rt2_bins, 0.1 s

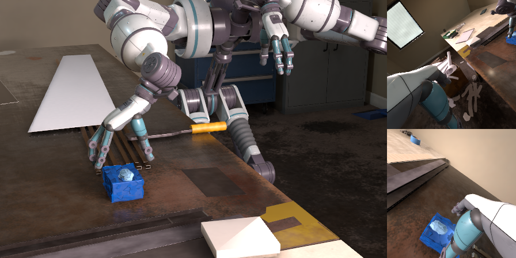R 865 -649 876, 0 -1 -100, 1 -100 1, 119, tips 22 -14 152, 30 128 154, 6 130 155. L 596 -80 1033, 0 0 -100, -100 0 0, 119, tips 21 14 152, 30 -130 154, 6 -130 154. Camera 2445 -1016 1469, -90 32 -30, 34 94 0

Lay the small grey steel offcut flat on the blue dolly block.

0 128 134 132 128 128 135 0 128 128 128 128 128 128 128 128 128 128 128 128 128 128 128 0 128 128 128 128 128 128 128 128 128
